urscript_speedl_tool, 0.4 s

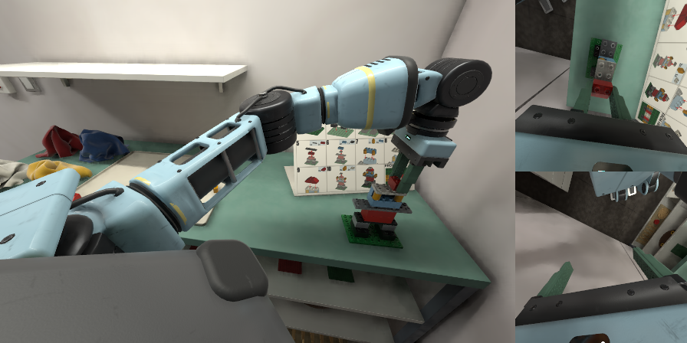R 272 103 -292, 0 100 0, -49 0 87, 110. L 320 261 357, -1 100 0, 14 0 99, 31. Base. Head 60 33. Camera 429, 0 55 84, 100 0 0

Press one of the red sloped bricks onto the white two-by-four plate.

speedl(in_tool([0.000, 0.000, 0.000, 0.00, 0.00, 0.00]), a=5) # right
rq_move(0) # right
speedl(in_tool([-0.001, 0.000, 0.024, 0.00, 0.00, 0.00]), a=5) # left
rq_move(254) # left
set_base([0.000, 0.000, 0.000])
set_head([0.00, 0.00])
